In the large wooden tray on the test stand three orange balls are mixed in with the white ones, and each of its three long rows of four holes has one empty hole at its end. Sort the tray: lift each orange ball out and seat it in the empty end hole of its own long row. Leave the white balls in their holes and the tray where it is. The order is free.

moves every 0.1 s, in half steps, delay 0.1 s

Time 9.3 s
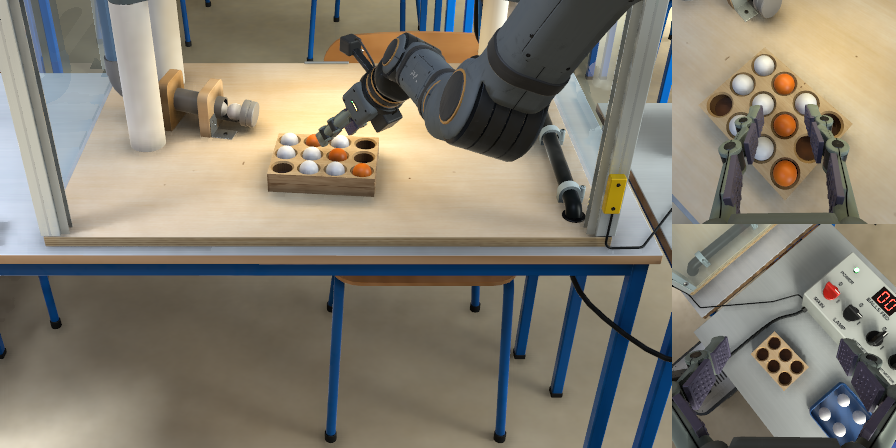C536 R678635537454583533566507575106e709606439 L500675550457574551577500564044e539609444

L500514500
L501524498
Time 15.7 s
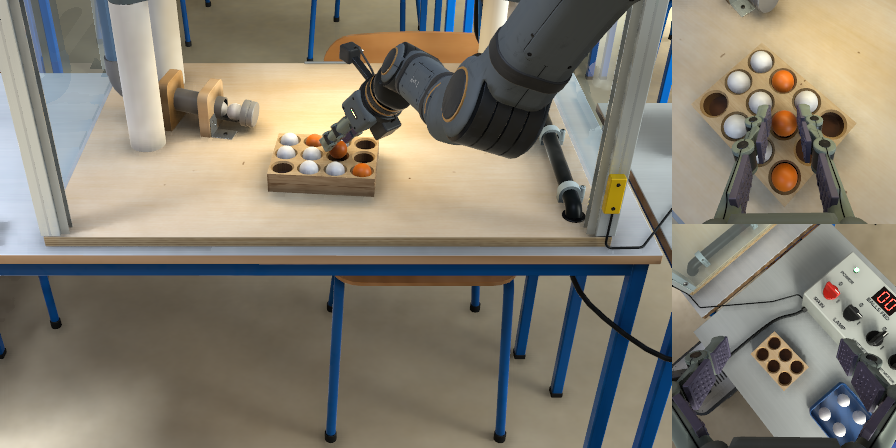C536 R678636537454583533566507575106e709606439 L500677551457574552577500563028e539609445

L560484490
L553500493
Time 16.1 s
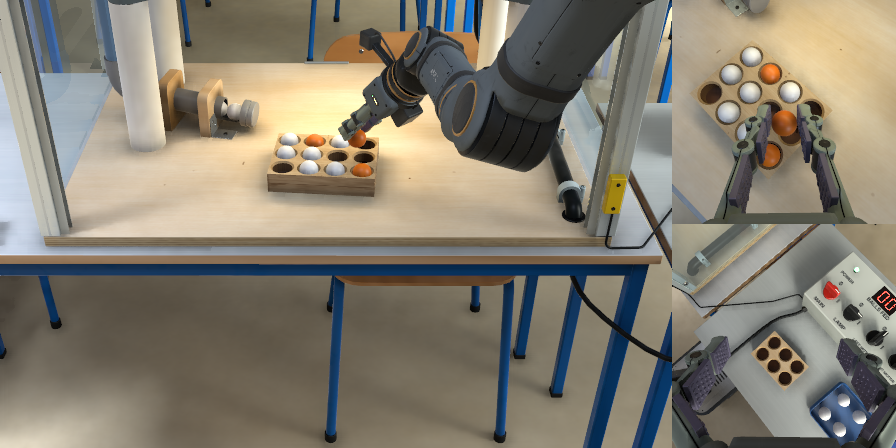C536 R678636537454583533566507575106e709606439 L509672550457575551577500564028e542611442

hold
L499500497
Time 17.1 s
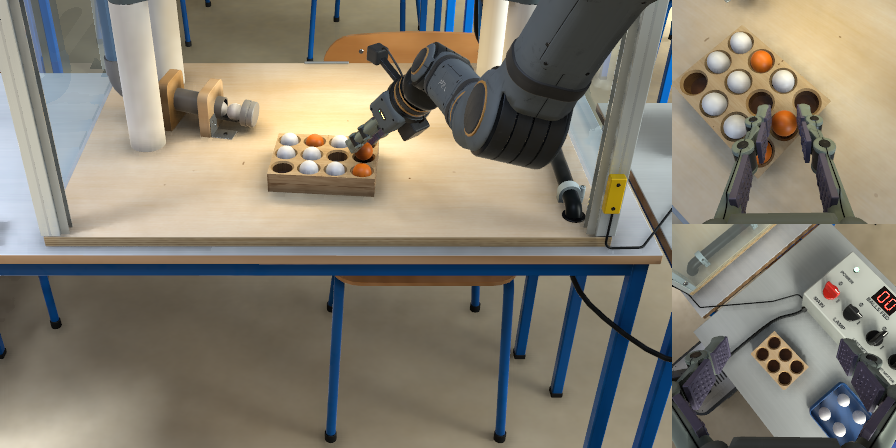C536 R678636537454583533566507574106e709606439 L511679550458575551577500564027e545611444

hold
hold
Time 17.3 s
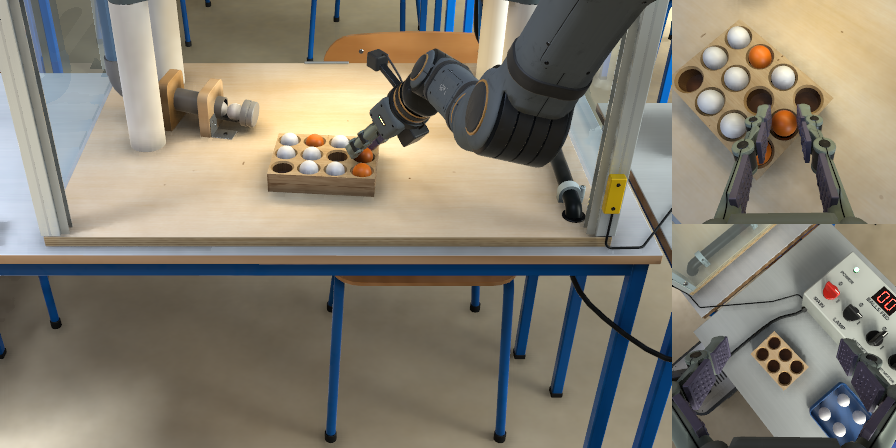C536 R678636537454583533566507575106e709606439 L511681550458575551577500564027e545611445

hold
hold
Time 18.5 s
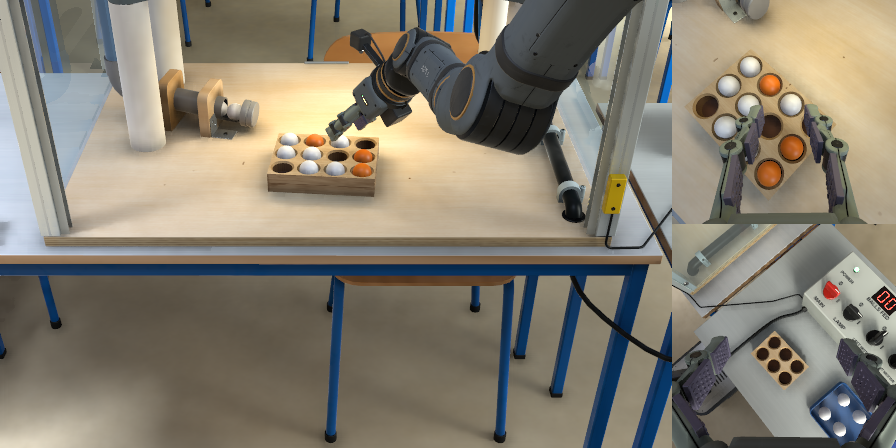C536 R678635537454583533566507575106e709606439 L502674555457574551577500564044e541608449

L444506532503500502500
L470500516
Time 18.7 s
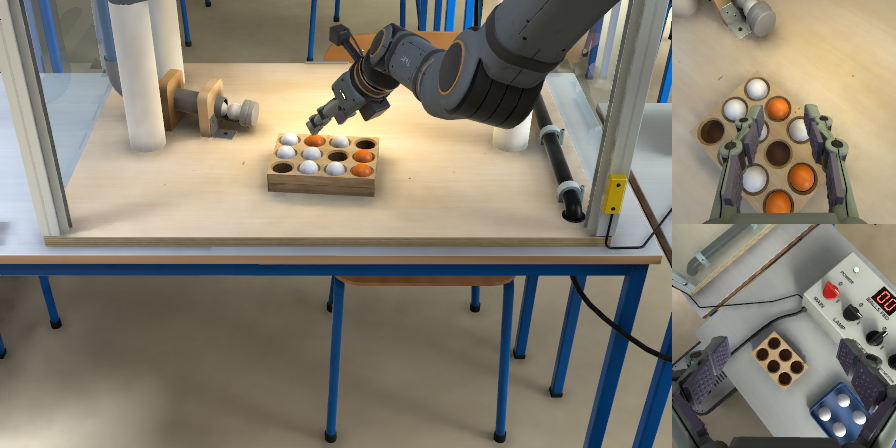C536 R678636537454583533566507574106e709606439 L495675560457574552577500564044e539604456

L487498505
hold
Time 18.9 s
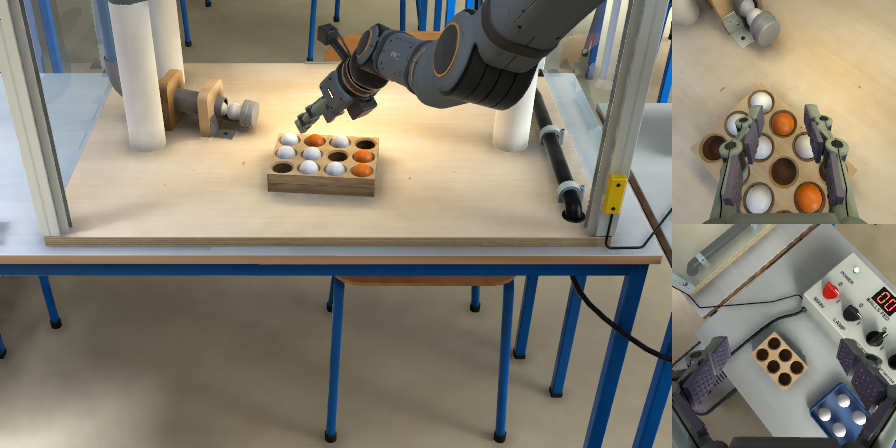C536 R678636537454583533566507574106e709606439 L491675562457573552577500564044e538602460

hold
hold
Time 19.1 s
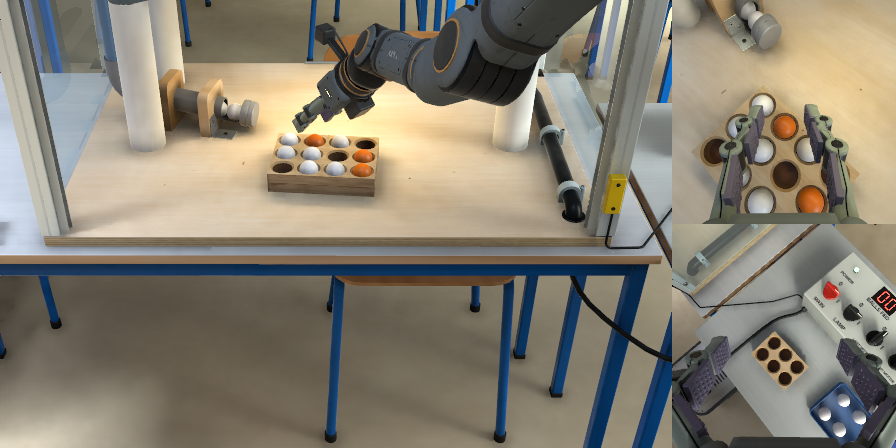C536 R678635537454583533566507575106e709606439 L491675562456573553577500564044e538602460

L501512498
L502524497
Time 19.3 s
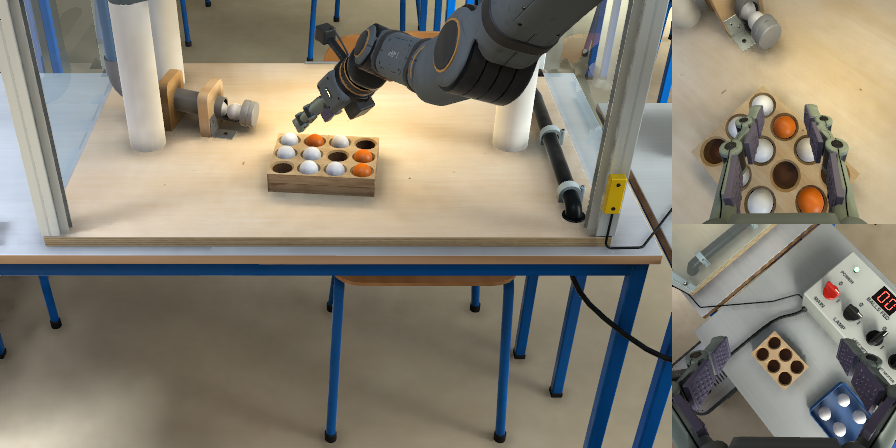C536 R678636537454583533566507575106e709606439 L491675562456573553577500564044e538602460

L501532496
L501528496
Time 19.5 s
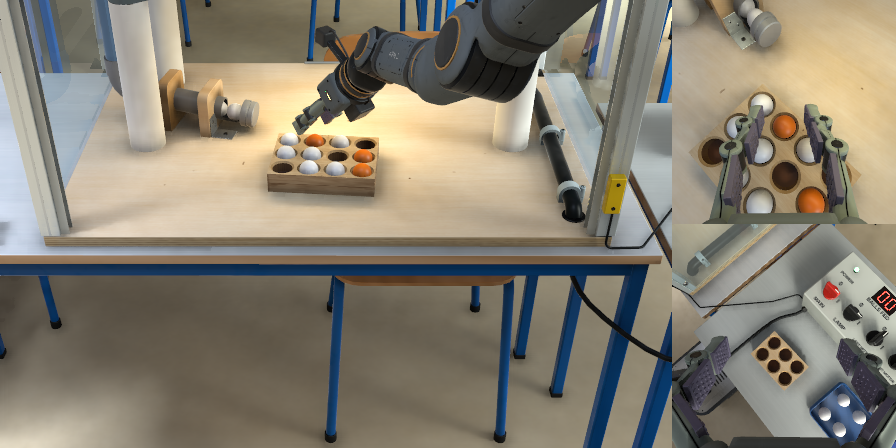C536 R678636537454583533566507575106e709606439 L491677562456573553577500564044e539601462

L501520498
L502514497
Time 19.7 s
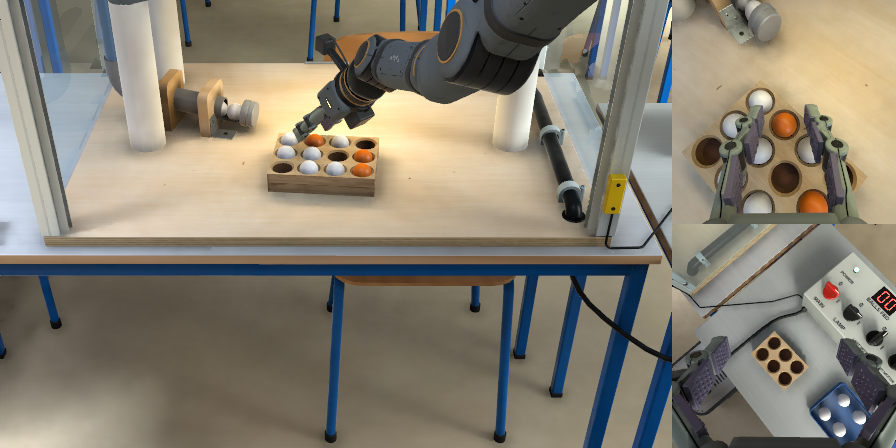C536 R678636537454583533566507574106e709606439 L491680562456573553577500564044e539600464

hold
hold
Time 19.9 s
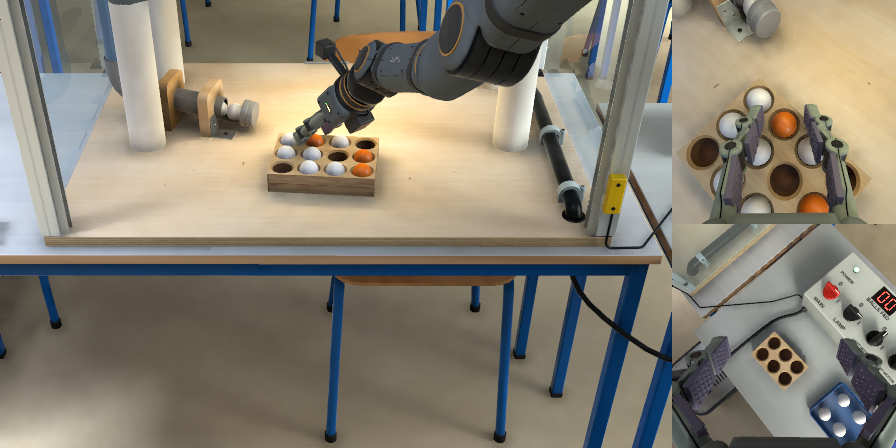C536 R678636537454583533566507574106e709606439 L491682562456573553577500564044e540599466

hold
L501500496498500499490
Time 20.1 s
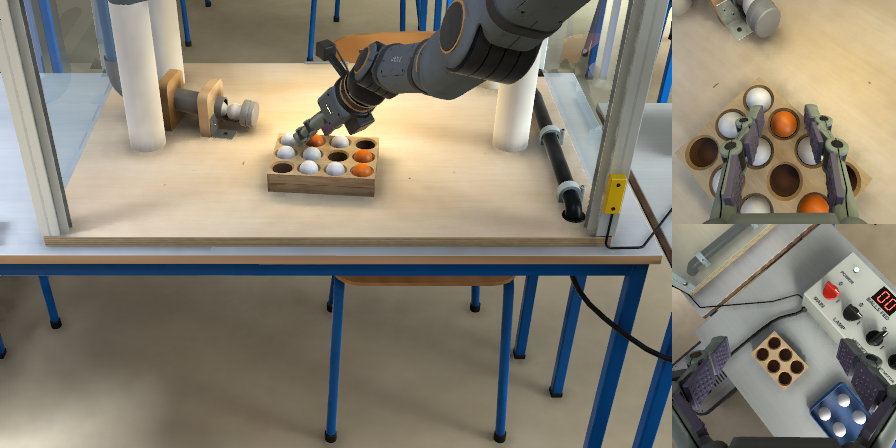C536 R678636537454583533566507575106e709606439 L491682562456573553577500564044e540598466

L501500496498500499490
L501500496500500500490
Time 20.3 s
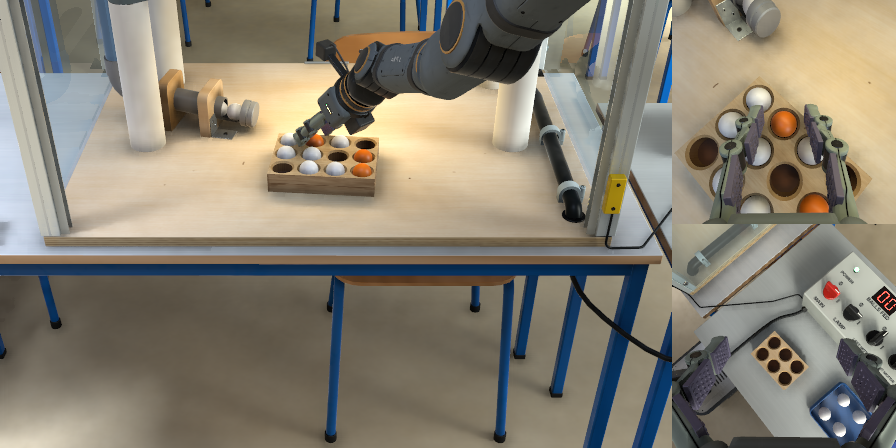C536 R678636537454583533566507575106e709606439 L491682562456573553577500564044e540598466

hold
L501500496500500500484
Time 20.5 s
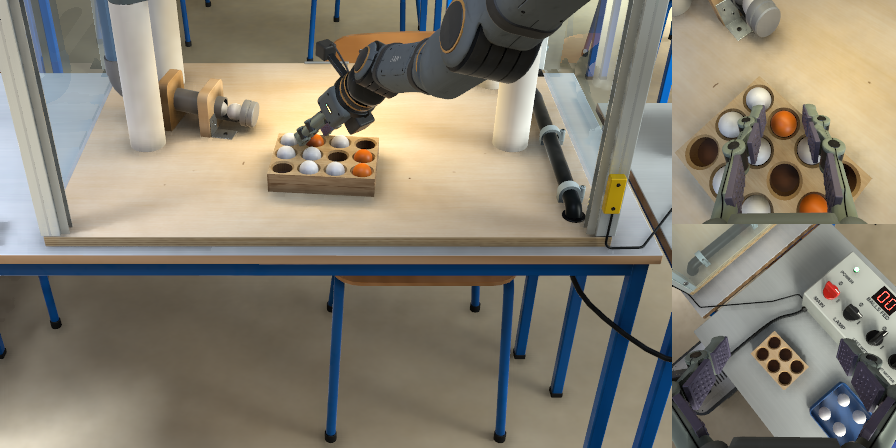C536 R678636537454583533566507575106e709606439 L491682562456573553577500564036e540598466

hold
L499500497
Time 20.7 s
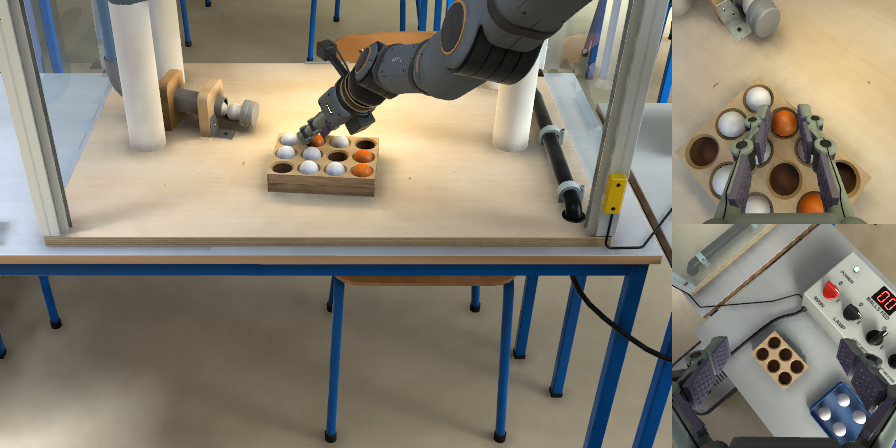C536 R678636537454583533566507575106e709606439 L491682562456573553577500564028e540599466

L499500497498500499493
L499498497
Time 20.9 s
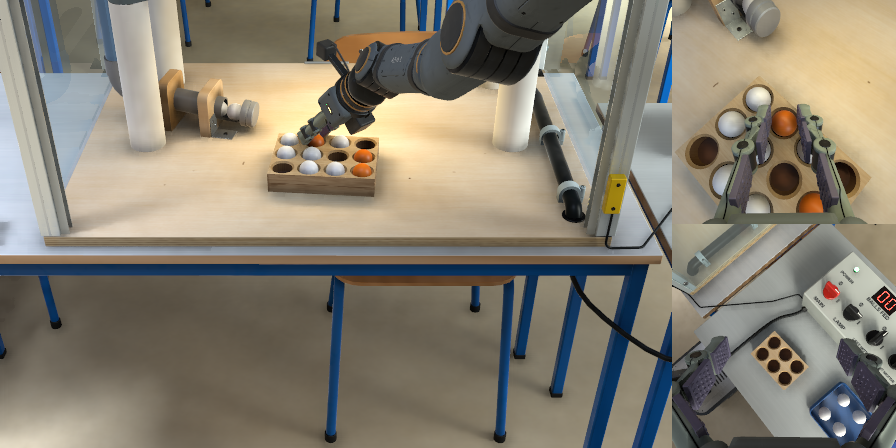C536 R678636537454583533566507575106e709606439 L491682562456573553577500564028e540599466

L499488497
L501472498
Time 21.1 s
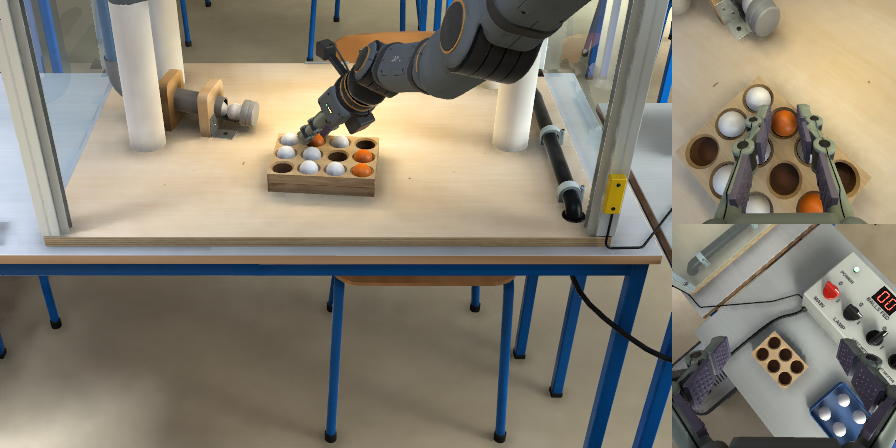C536 R678636537454583533566507575106e709606439 L491682562457573552577500564027e540598466

L517448497
L539432493
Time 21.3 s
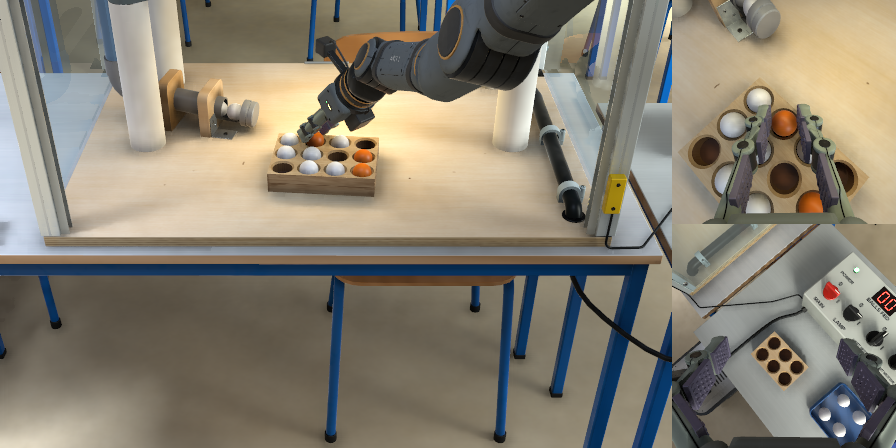C536 R678636537454583533566507575106e709606439 L491680562457574552577500564027e540599465

L577444487
L601468484
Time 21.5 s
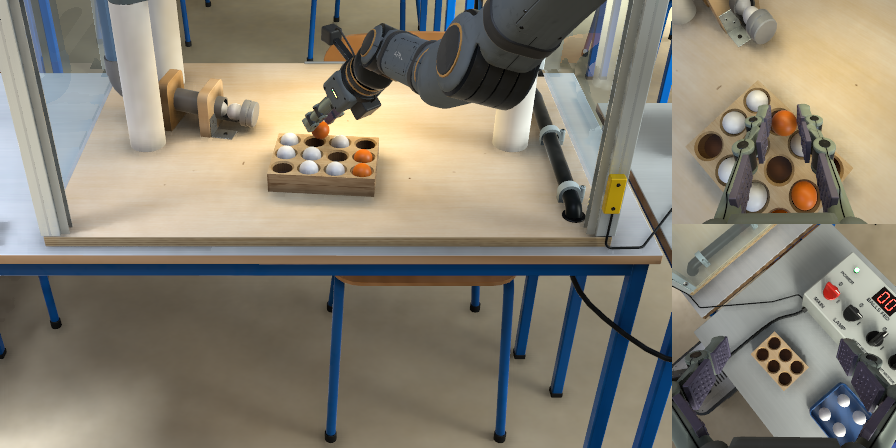C536 R678636537454583533566507575106e709606439 L494674562457574552577500564027e539602459

L601498487
L582510491
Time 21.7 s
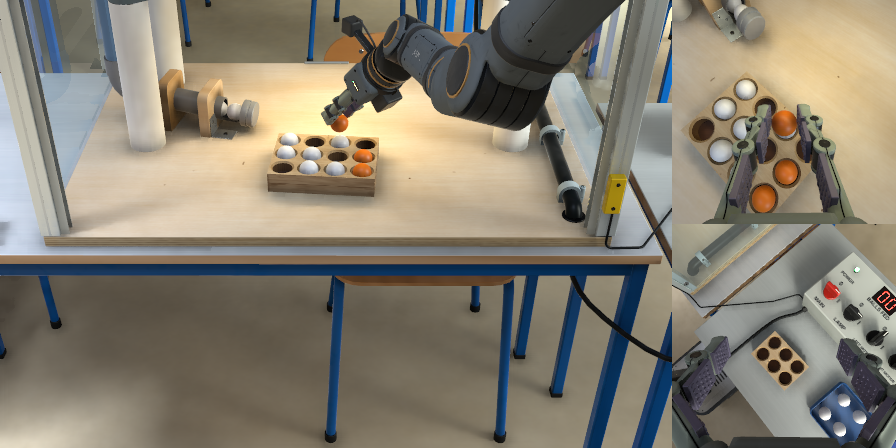C536 R678635537454583533566507575106e709606439 L503672560457574552577500564027e541606455

L549512495
hold
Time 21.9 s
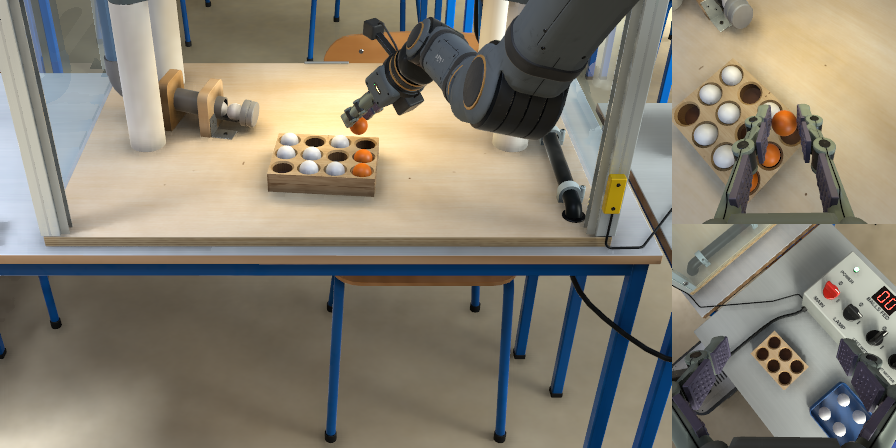C536 R678636537454583533566507575106e709606439 L510673560457573552577500564027e545608453

hold
hold
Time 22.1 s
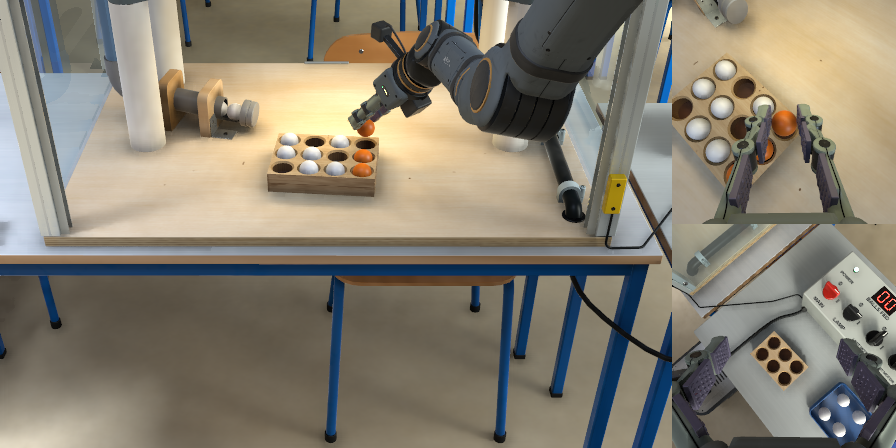C536 R678636537454583533566507575106e709606439 L512674560456573552577500564027e547609453

hold
L501514498
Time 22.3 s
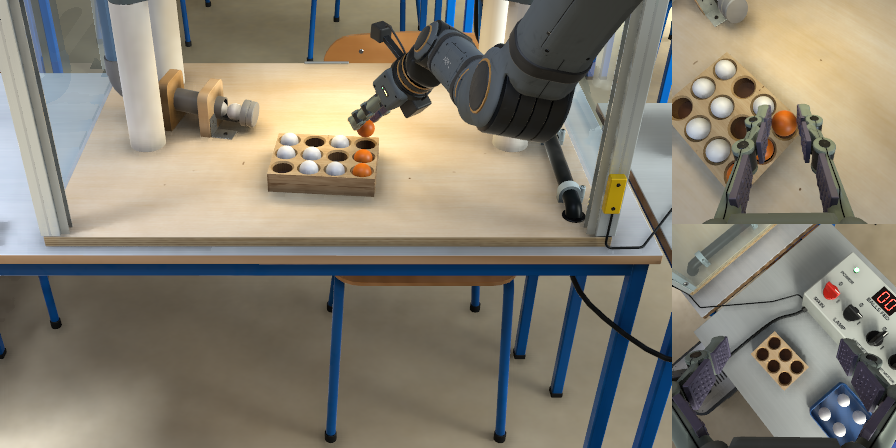C536 R678635537454583533566507575106e709606439 L512674560457573552577500564027e547609453

L500530500
L501540498
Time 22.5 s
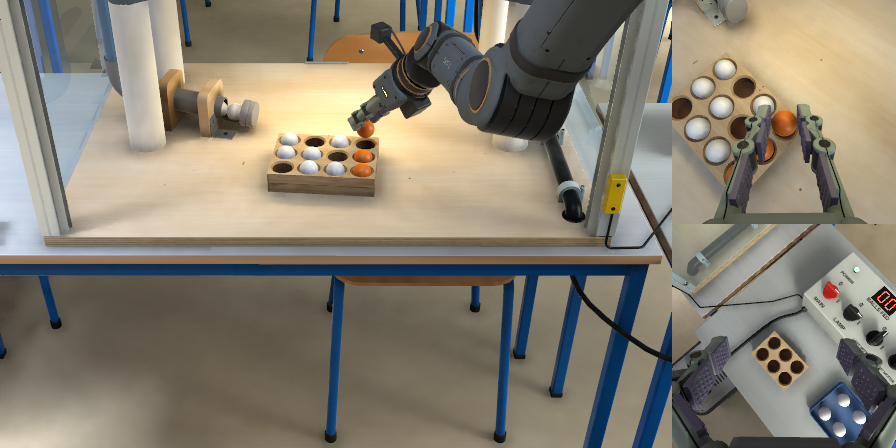C536 R678636537454583533566507575106e709606439 L512675560457573552577500564027e547609453

L500534500501500498500
L499524497
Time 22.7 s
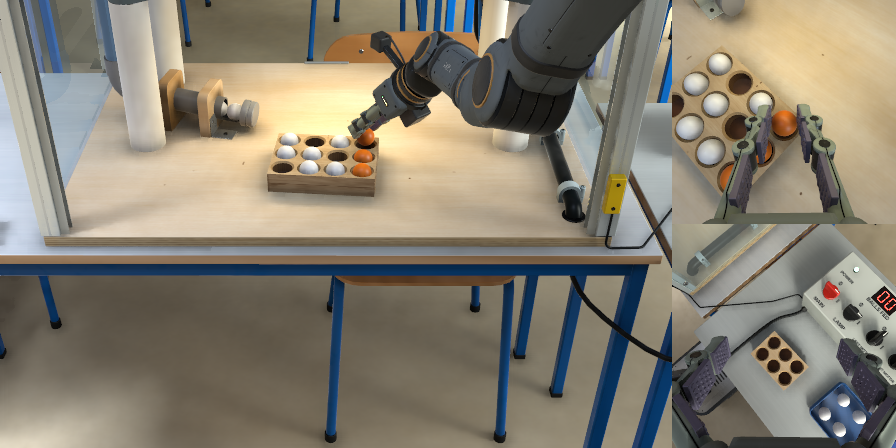C536 R678636537454583533566507574106e709606439 L512678560457573552577500564027e548608455

L499516497501500498517
L499508497500500500500
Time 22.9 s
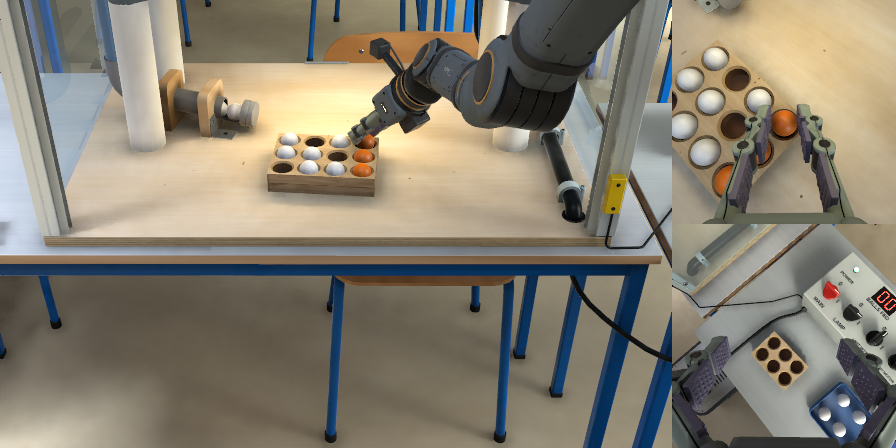C536 R678636537454583533566507574106e709606439 L512681560457574552577500564027e548608456

hold
hold
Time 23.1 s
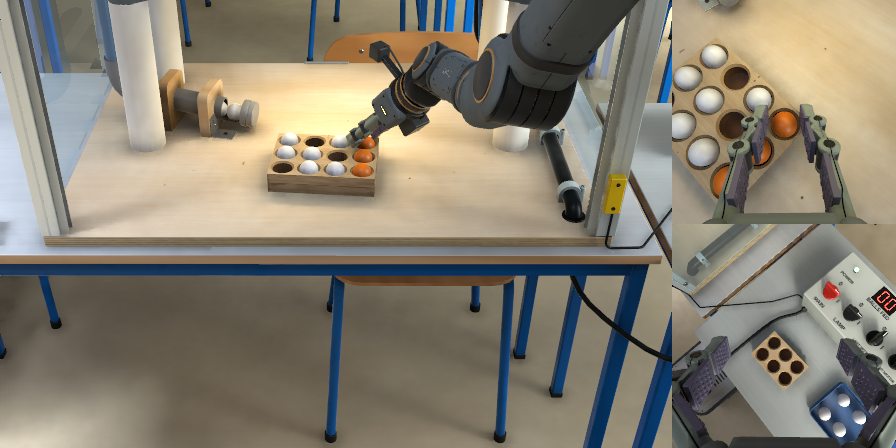C536 R678636537454583533566507575106e709606439 L512682560457574552577500564039e548607456

hold
hold
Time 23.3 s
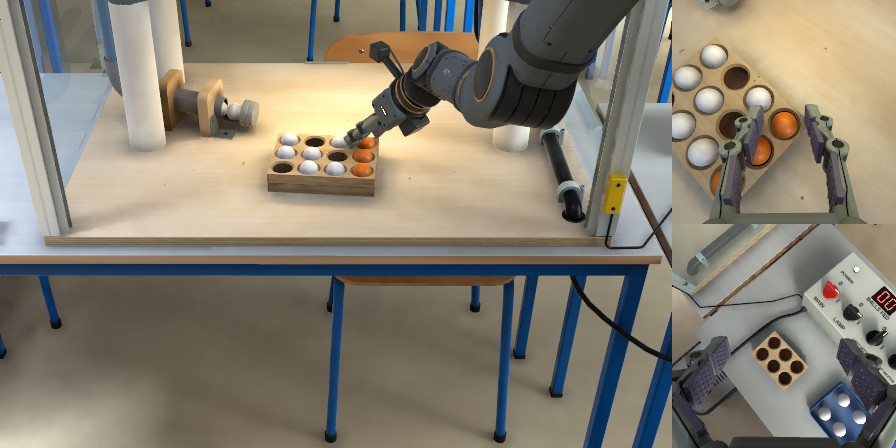C536 R678636537454583533566507575106e709606439 L512682560457574552577500564044e549607457

L501472496500500500540
L502442494500500500540
L506410480500500500540
